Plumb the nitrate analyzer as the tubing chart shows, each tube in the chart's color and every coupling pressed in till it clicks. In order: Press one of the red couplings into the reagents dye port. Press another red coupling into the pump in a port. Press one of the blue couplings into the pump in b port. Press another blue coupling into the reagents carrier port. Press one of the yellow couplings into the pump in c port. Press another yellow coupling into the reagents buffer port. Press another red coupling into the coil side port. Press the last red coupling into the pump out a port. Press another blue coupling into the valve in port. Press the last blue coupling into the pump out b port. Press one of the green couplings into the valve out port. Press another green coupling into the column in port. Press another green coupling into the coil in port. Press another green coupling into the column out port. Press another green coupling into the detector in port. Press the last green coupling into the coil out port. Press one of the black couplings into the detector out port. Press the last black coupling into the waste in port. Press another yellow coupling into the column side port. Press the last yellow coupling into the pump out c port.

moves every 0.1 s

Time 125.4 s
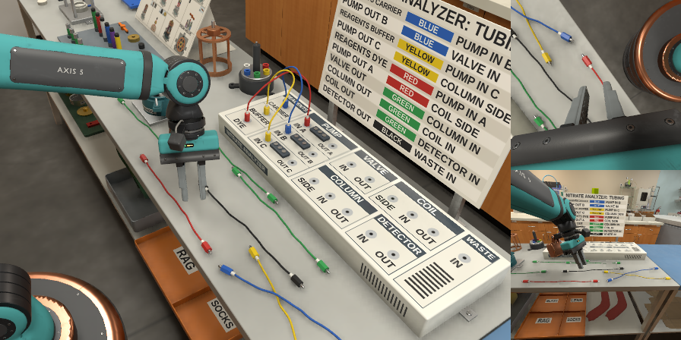C541 R471670427507593464402501482023

R508514477492481498500
R508516479492481497500
R507518481492482496500
R505519484493484496500
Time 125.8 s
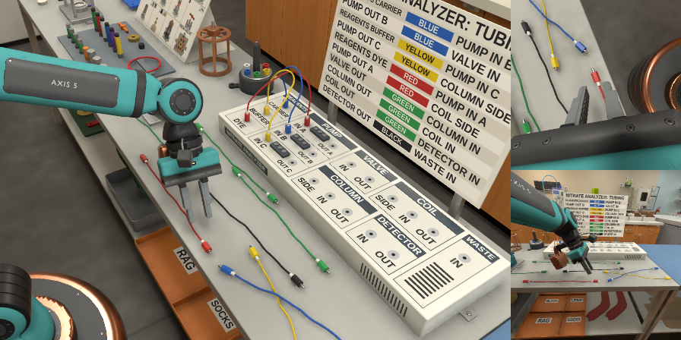C541 R474676419519589458409500459023

R503518488494487497500
R501514491496490497500
R500510494497493498500
R500505496
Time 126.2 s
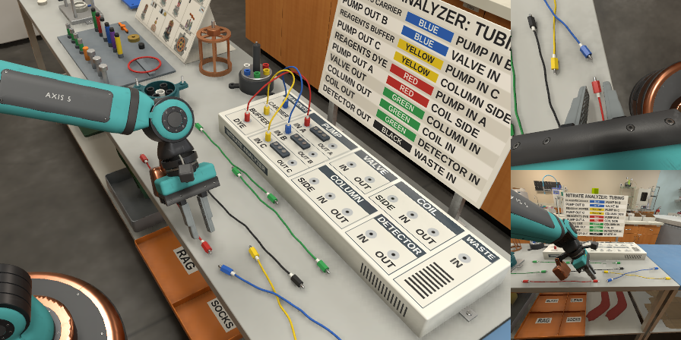C541 R475682415528585456415500447023

hold
hold
R499499500
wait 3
R500500500500500500503
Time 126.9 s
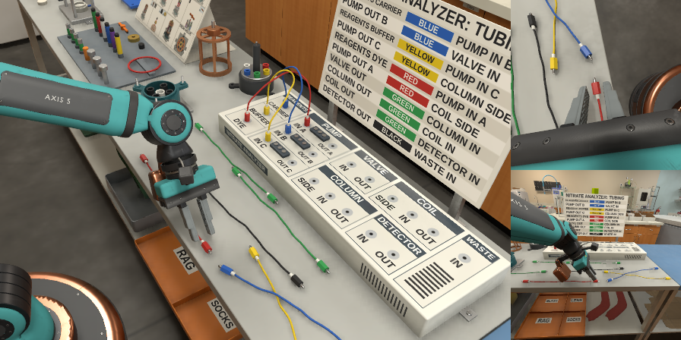C541 R475683415529585456416500446023

R500502499
R500504499500500500495
R500505499
R500507500
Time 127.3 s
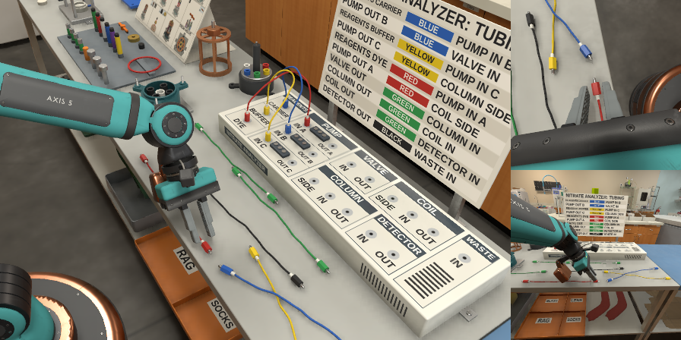C541 R476684415529585456416500446021

R501509501
R501510501
R500510501
R499509500500501500500
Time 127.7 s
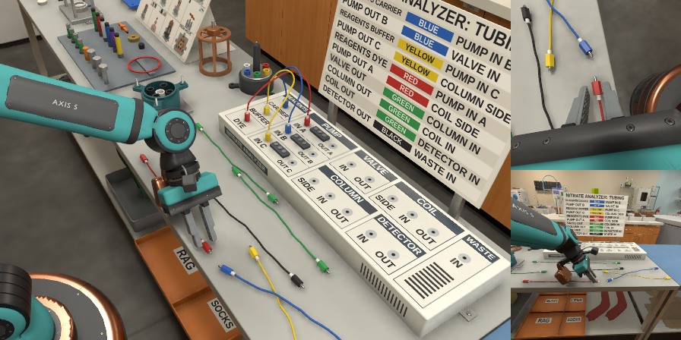C541 R476688415529585456416500446021

R499507499
R499505499
R499503499
hold
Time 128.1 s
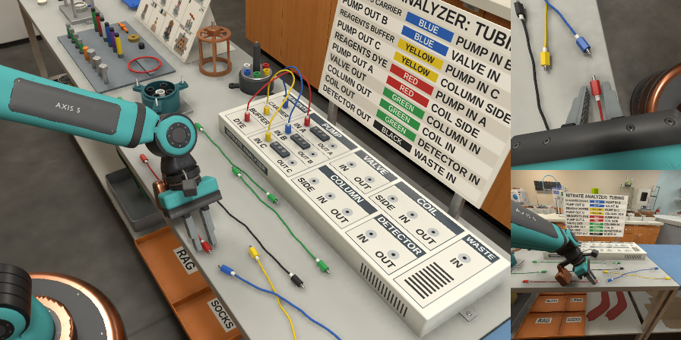C541 R476690415528585456415500447021

hold
R499501499499500499478
hold
hold
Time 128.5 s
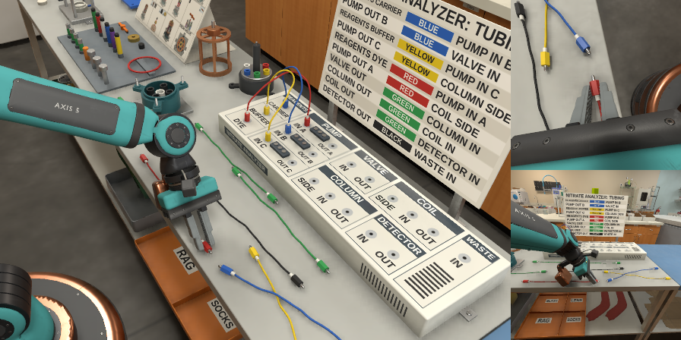C541 R476690415528585456415501447013

hold
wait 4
R500497500501500501500
R500493501502501502500
R501484502505503503500
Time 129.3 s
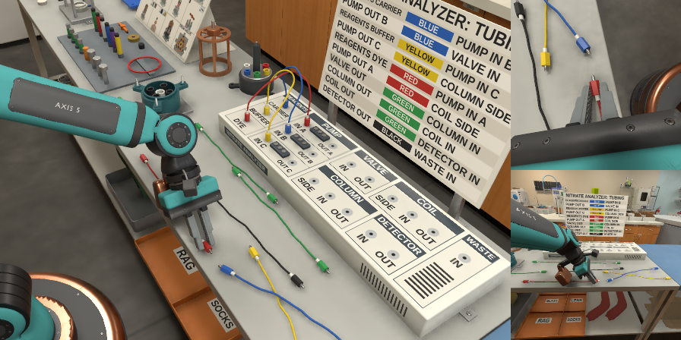C541 R476689415527586457415500447013

R501476502508505504500
R502470502511507506500
R504468503514508507500
R508469503515509507500
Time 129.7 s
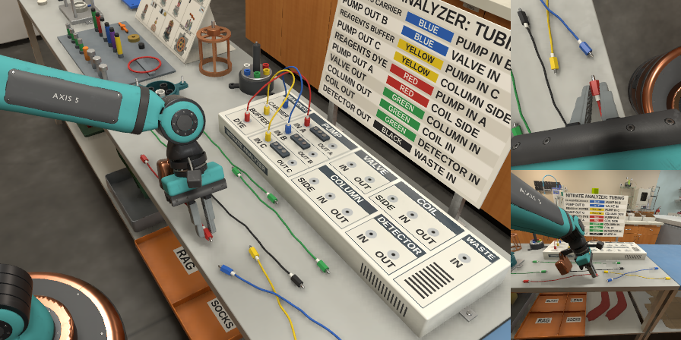C541 R477680416518592466411501454013

R512472503516509507500
R516476502516509507500
R519479501517510507500
R524481500517510506500
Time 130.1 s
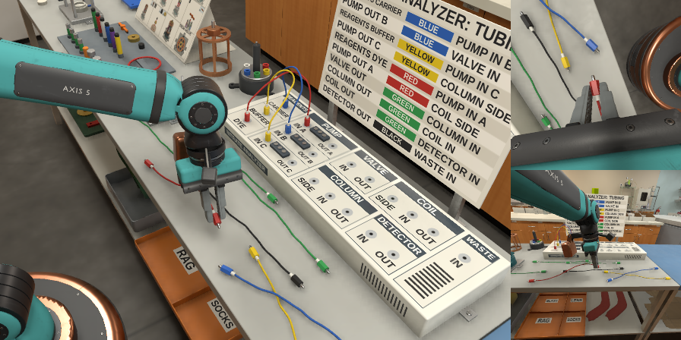C541 R483671417507599485406501465013

R528482500516511506500
R531483501516510505500
R533485501517511505500
R535487501517510504500
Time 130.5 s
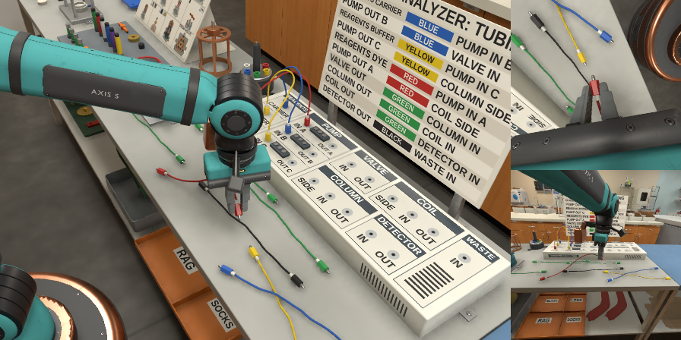C541 R494665417499600506402500478013

R538490501517510503500
R539492503517510502500
R539495503518511501500
R539496504518511500500
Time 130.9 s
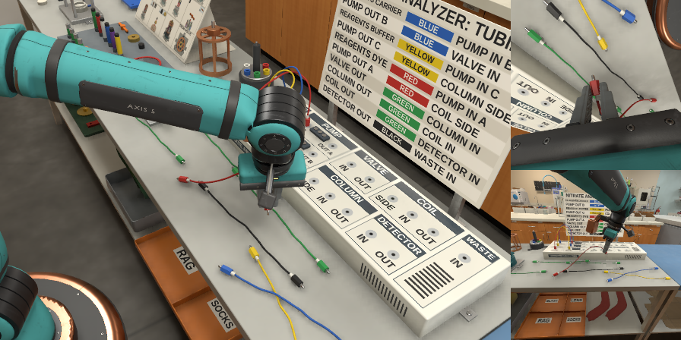C541 R508663418497596527400500491013

R539497505518511499500
R540497508517511498500
R540497511517511498500
R540497513517511498500
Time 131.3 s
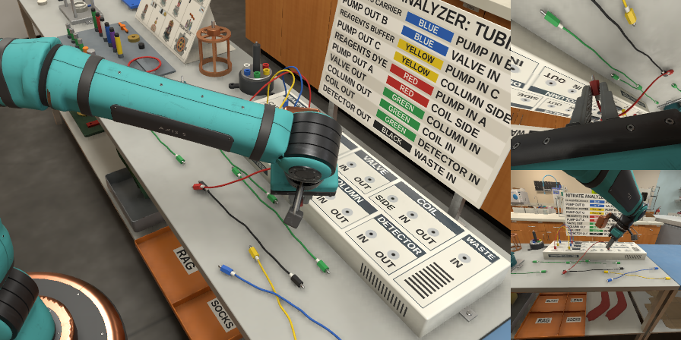C541 R523662420503588548400501505013

R542496514517512497500
R544497514517512497500
R547498514517512497500
R548497513516511497500
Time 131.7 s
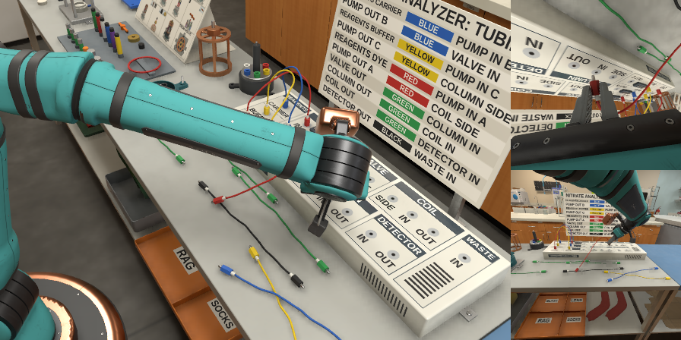C541 R540662425514576564402501520013

R548496514515511496500
R548497515514510496500
R548500516512510496500
R546503516511508496500
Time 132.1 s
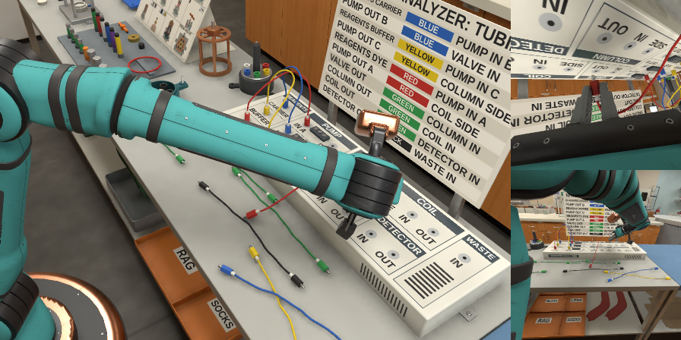C541 R558661430525563574405499532013

R541505515509507495500
R532509513507505496500
R521514511505503497500
R511516507503502498500
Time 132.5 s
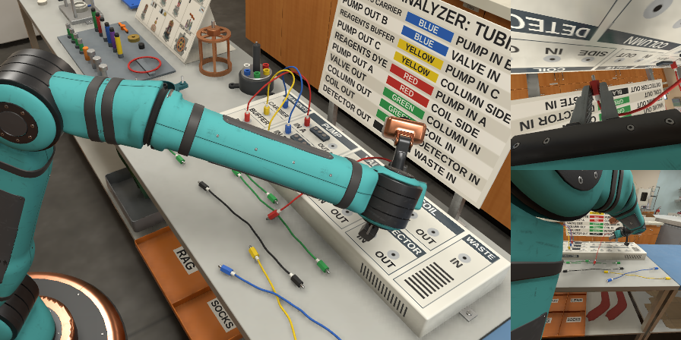C541 R571665435532554577408500539013

R504513503
R500507501
hold
hold
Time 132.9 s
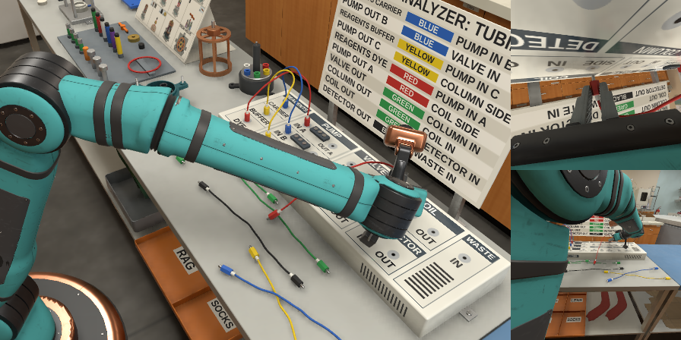C541 R572669436534553578408500540013

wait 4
R498498501
hold
hold
hold
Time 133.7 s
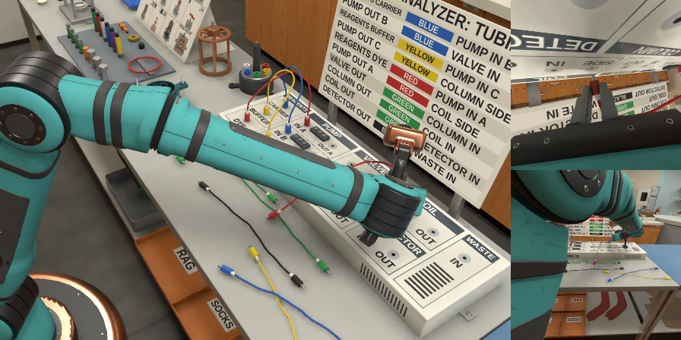C541 R572669436534553578408500540013

R499499500
R498501500
R499504501
R499506501
